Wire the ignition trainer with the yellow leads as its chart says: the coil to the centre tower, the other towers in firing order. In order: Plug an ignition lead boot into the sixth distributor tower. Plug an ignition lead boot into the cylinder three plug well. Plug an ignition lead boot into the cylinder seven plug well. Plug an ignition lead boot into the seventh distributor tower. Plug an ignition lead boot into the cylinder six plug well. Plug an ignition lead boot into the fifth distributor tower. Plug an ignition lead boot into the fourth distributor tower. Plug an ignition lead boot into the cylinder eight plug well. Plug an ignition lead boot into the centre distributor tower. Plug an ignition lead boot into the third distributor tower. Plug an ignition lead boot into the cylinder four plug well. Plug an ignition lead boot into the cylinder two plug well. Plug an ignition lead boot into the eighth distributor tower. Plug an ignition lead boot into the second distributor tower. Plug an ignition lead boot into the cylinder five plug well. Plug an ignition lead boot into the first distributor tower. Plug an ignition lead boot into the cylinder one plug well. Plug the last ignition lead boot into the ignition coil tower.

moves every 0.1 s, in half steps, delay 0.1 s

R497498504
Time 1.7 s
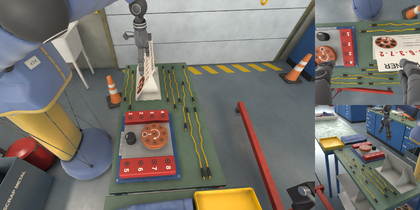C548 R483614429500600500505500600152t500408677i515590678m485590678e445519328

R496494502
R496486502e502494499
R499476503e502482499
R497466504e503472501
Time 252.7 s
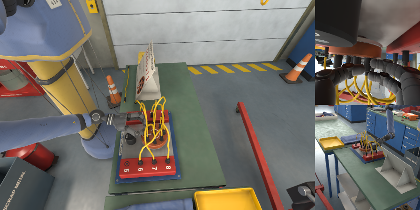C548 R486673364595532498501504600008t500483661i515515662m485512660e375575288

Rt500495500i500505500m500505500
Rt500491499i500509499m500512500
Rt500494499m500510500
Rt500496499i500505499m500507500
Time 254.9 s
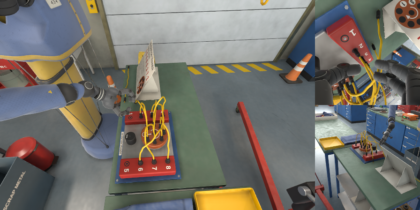C548 R465658392565572526532443576027t500475659i515524660m485524660e359548280

R504512561525518544500
R505514558520518544500
R506516555518520543500
R509518552512524545500
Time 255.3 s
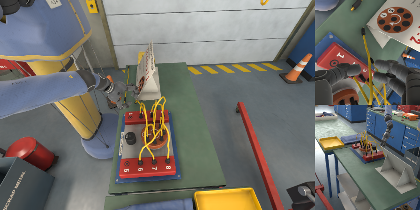C548 R465662405545583533559444558027t500475659i515524660m485524660e379548283

R509522547507526548500
R509524545502528548500e629506550
R509526543497530547500
R507528539492532545500
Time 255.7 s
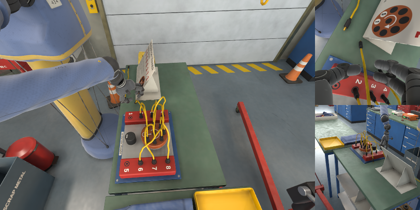C548 R466668414522593531585467540027t500475659i515524660m485524660e407549292

R507528539488534547500
R504530543484536547500
R501536545480536544500e627508599
R496540545476536541500e616516602
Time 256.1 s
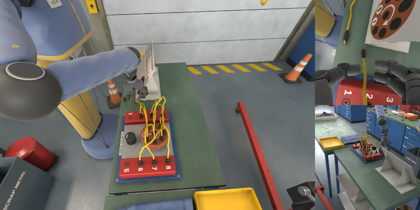C548 R467675422496598520599501517027t500475659i515524660m485524660e434551308

R492542538478524532500
R488546524485508519500
R488538511491500509500
R491522505495496503500
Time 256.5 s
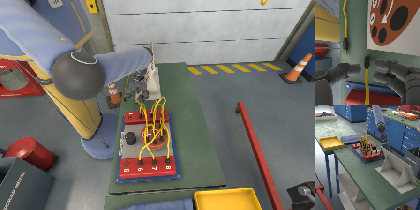C548 R464686428478597510598522502027t500475659i515524660m485524660e453557326

hold
R499500503500498500500
hold
hold
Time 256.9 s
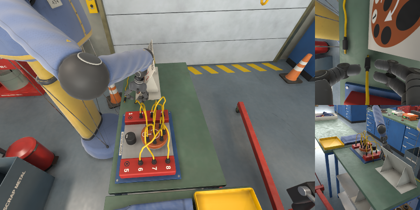C548 R464687428477597508597523504027t500475659i515524660m485524660e455559329

R496508502
R494518501499502498500
R491528500
R493532499500502500500
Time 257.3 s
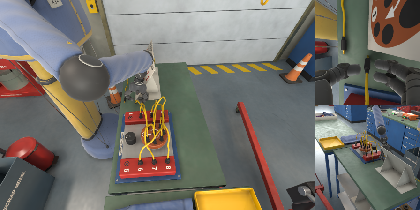C548 R463691428478597508597522503027t500475659i515524660m485524660e455560329

R493528499500502500500
R494520501499502498500e499508503
R496510502e500500500
Re496502497
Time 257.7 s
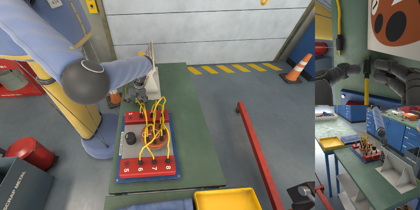C548 R462697428478597508598522502027t500475659i515524660m485524660e454564329

hold
hold
Rt500505500i500495500m500495500
Rt500506500
Ri500495500m500495500
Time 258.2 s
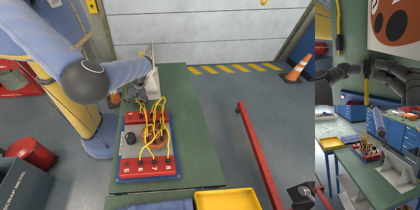C548 R462697428478597508598522501026t500475659i515523660m485524660e454564329

Rt500503500i500495500m500495500
Rt500502500i500495500m500495500
Rt500503500i500495500m500495500
Rt500503500i500495500m500495500
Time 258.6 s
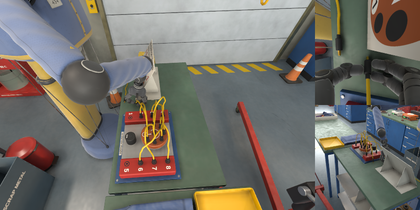C548 R462697428478597508598522501014t500481659i515517660m485517660e454564329

Rt500501500i500495500m500494500
Rt500502498i500497498m500497498
Rt500509494i500492495m500493495
R496496502498502501500t500516489i500488492m500489492
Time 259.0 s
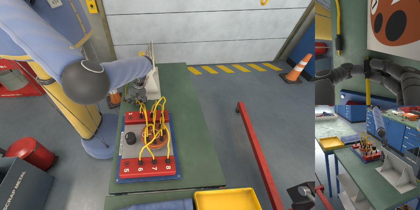C548 R462697428478597508598522501010t500481659i515514661m485513661e454564329

R498488501500504500500t500517489i500486491m500488492
R497476499502508499500t500518490i500484491m500487494
R492454488504512494500m500488494
R484438474506512486500e444460430
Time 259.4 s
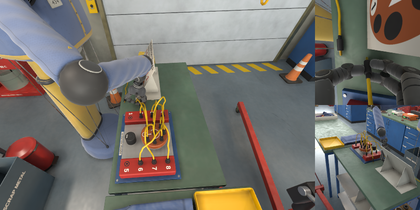C548 R462694427478597509598522498007t500483658i515514660m485511659e452563327

R481442458511500478500i500483490e426448417
R478454448515486477500e406454409
R475460443514478475500e386466406
R476462440514474475500
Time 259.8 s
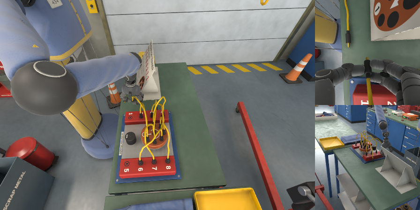C548 R459683419493598517600508499007t500484658i515515661m485511659e437553310

R478468439512468476500
R476472436510464477500
R477472433510462475500
R480474431509456473500e351474442
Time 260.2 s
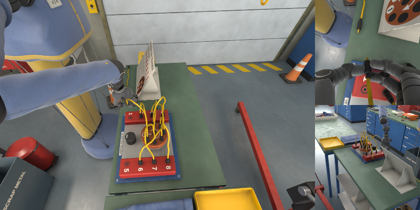C548 R454676405506597525597488523007t500484658i515515661m485511659e409548292

R482478426505450470500e351472451
R483478423504448469500e349472461
R487480419501446468500
R495486420496446466500
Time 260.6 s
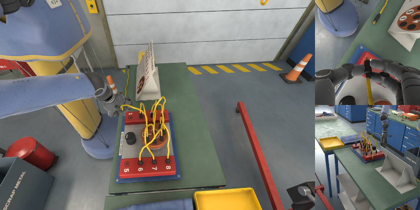C548 R450671388516593534577467555007t500484658i515515661m485511659e377542282

R498488418495444464500
R501490414493442465500i500482489m500489495
R502494409489440465500
R506498407486438464500
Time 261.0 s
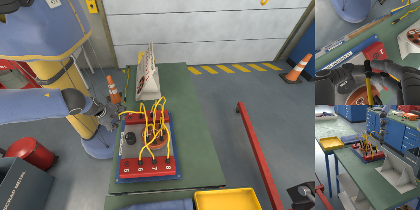C548 R450668369524589540536454581007t500484658i515515661m485511659e353538279

R510500405484438465500
R514502401482436464500
R518502399480434465500
R523502396480434465500
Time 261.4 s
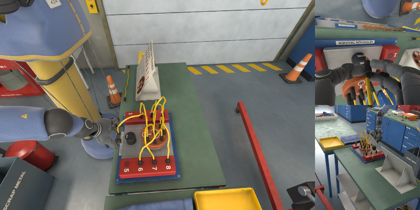C548 R453668347528586542481461590007t500484658i515514661m485511659e341536279

R526502394480434465500
R528506402479438468500
R530510419482446473500
R525518453488462481500e541504497
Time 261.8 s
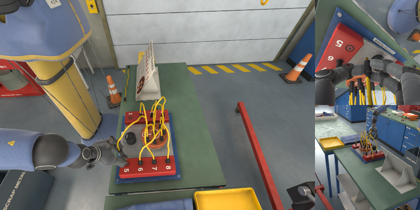C548 R458670324528585544432485572007t500484658i515514661m485511659e342536279

R519526484493480490500e544500498
R512522501495492496500e531504500
R504512507
hold
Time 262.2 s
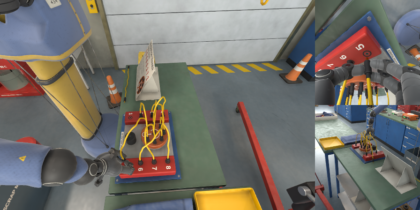C548 R463675317527585545418496558006t500484658i515514661m485511659e349537279

R499496503
R499496503i500482488m500490495
hold
R499498503
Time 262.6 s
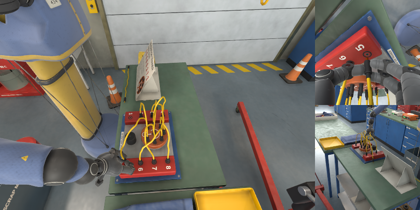C548 R463676317528585545419496558007t500484658i515514661m485511659e349537279

R500500504497500504500
R502504504496500506500
R502506504496500506500
R500510504497500508500
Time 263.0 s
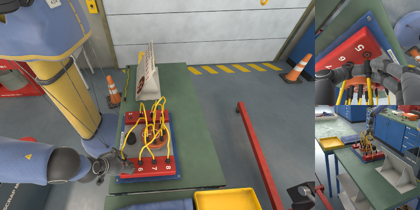C548 R464677318525586544419495558007t500484658i515514661m485511659e352537279

R497510504
R499510503
R499508503
R500504504
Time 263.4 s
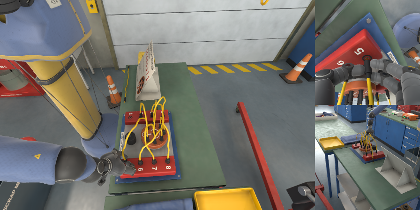C548 R464680318522588543419492558007t500484658i515515661m485511660e355538279

hold
R500502504
Ri500481487
hold
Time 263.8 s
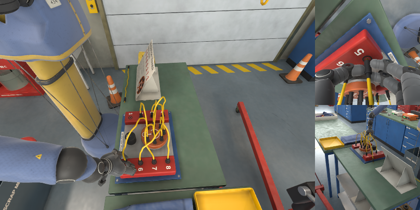C548 R464680318522588543419492558007t500484658i515515660m485511660e356538279

R497500504500500500500
R498502505
R500508504
R500514504
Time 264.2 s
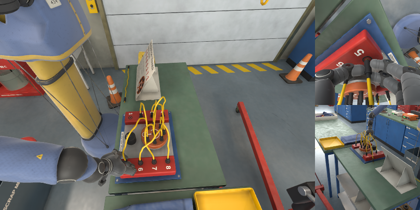C548 R464681318522588542419492558007t500484658i515515660m485511660e356538279

R498518505
R498522505
R498520505
R498516505i500483493m500487493
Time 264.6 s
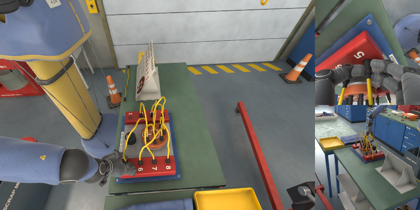C548 R464683318522588542419492558007t500484657i515516659m485511659e358539279

R498514505
R498508505
R498500505
R498498505
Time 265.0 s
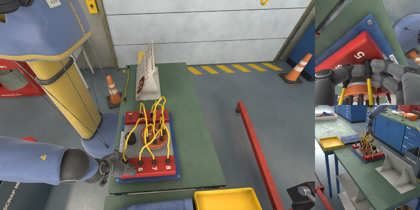C548 R464683318522588542419492558006t500484657i515516659m485511659e358539279

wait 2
Rt500509495i500490496m500493496
Rt500501500i500499500m500499500
Rt500499500i500501500m500501500
Rt500497500i500503500m500502500
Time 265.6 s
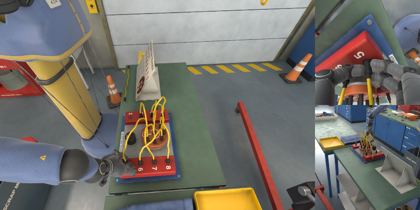C548 R464683318522588542419492558007t500484658i515515660m485512660e357539279

Rt500496500i500504500m500503500
Rt500492501i500508500m500510500
Rt500492500m500511500
Rt500495500
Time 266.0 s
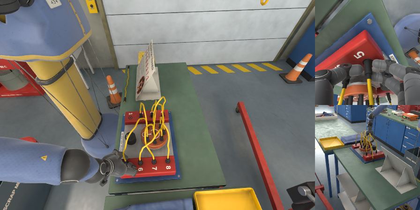C548 R464683318522588543419492558019t500478658i515521660m485518660e357539279

Rt500498500
hold
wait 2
R498494501
R495486498
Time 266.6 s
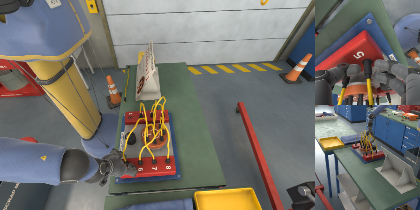C548 R464683318522588543419492558027t500474658i515524660m485524660e357539279

R486472494
R469452489498502501500
R449440497496504502500
R426440522491508505500
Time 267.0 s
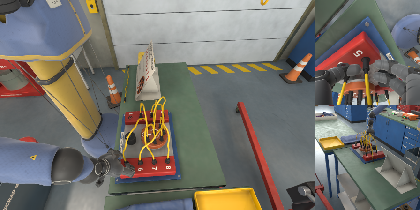C548 R461678316522588542419493559027t500474658i515524660m485524660e351537279

R420450555486510507500
R428464587481508512500
R447480611477502516500
R468492626476494519500
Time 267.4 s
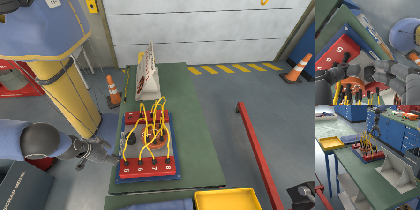C548 R445667326521593531424495565027t500474658i515524660m485524660e334534280

R484500625476488519500e617510491
R491504608477486516500e636506497
R495504595478484514500e640514505
R494506589481482512500e637520513
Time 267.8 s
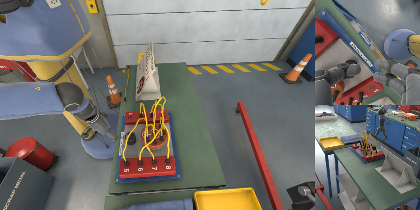C548 R439667351508599514420498560027t500474658i515524660m485524660e356536279

R495508581483482511500e640520522
R499510577485482510500e642516531
R501510576485482510500
R504512572484482508500
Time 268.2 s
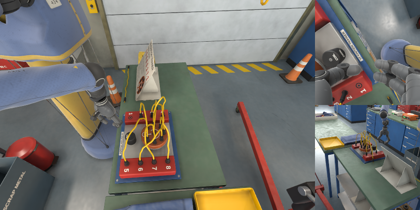C548 R438669368499600502413499549027t500474658i515524660m485524660e387540284

R503514568485482506500
R502514569485482506500
R502516569485482506500e632526576
R504516570487482505500e624524584
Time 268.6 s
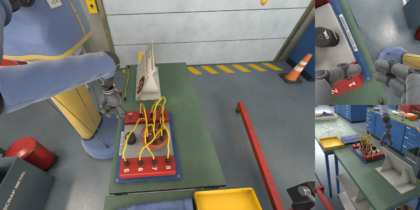C548 R439673383495599490407499537027t500474658i515524660m485524660e419545297

R505516571487482505500e618524590
R506518573487482505500
R507518571488482504500
R503516571488484504500e592524605
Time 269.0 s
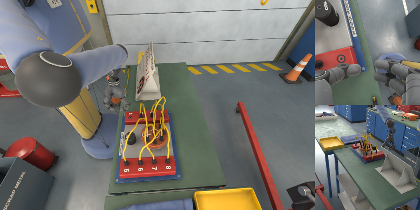C548 R441677398494598479403499524027t500474658i515524660m485524660e447551318

R498516571489484501500e594508618
R501514572489484501500e588500619
R500514574491486500500e578498622
R496514576491486500500e570500628
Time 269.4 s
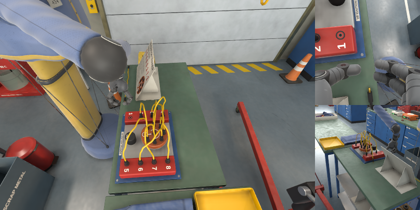C548 R442681413496596471401499511027t500474658i515524660m485524660e468554345

R496514576491486500500e561502631
R496514579491486500500e553504633
R492518581493486499500e543506635
R493524578495486498500e533506629
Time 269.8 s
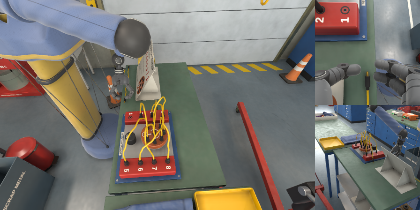C548 R442685430499593464400499501027t500474658i515524660m485524660e483555376

R493526556495490498500e524498603
R494528532e514490576
R498522514500498500500e509484538
R500512504e505484518
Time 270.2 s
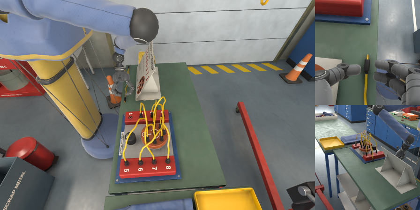C548 R440691442503592461400501494027t500474658i515524660m485524660e489555402

R498504501e502490504
hold
hold
hold
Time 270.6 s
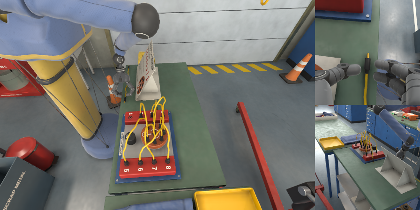C548 R440693442503592461400500493027t500474658i515524660m485524660e489553405

R498514501500502500500t500506500i500495500m500495500e503492510
R499530498500504500500e503492523
R501530497500504500500t500506500e500500513
R500524500i500495500m500495500e498508501
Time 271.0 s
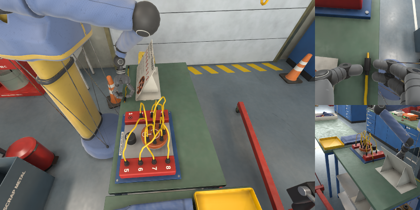C548 R441698442502592461400500495019t500479658i515520660m485520660e490553409

R498512501t500502500i500495500m500495500
R498502501t500502500i500495500
Rt500503500i500495500m500497501
Rt500503500i500495500m500497501
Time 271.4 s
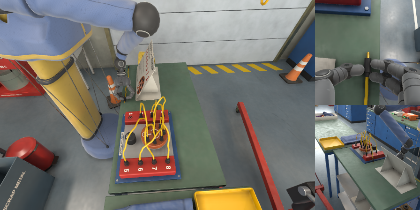C548 R441700442502592461400500495011t500482658i515515660m485515659e490553409

Rt500499500i500500501m500497501
Rt500500499i500499500m500501501
Rt500506496i500494496m500496498
R499492503t500514492i500489493m500492495
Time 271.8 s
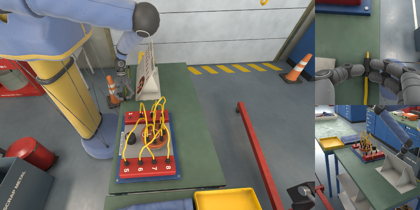C548 R441700442502592461400500495010t500482658i515514661m485514659e490553409

R500478500t500518489i500485491m500488493
R503456489508504498500t500516490i500486492m500489494
R506440477518508500500t500513493i500488494m500491496
R506446468522512500500t500514492m500490496e488424376
